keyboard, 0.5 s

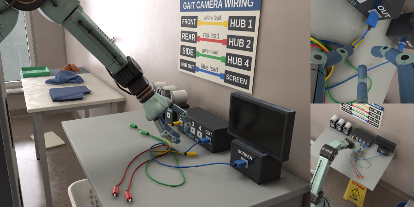R 76 355 836, 64 76 -12, 34 -42 -84, 35, tips 0 -26 147, 22 13 146, -22 13 147. Base. Camera 427, 0 29 96, 100 0 0

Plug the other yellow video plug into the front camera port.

> a1 f21 s2 k1 e2 j2 x1
